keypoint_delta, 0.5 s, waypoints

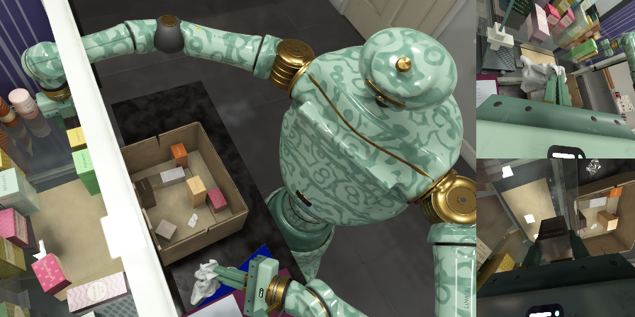R -344 803 534, 8 99 -14, 90 -1 43, 49. L 48 759 152, -84 42 34, 5 -57 82, 3. Base. Camera 1171, 10 86 50, 99 -11 0

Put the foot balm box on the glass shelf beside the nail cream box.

R505503488508499506489500496 L500500500501497504500502496 B500500500
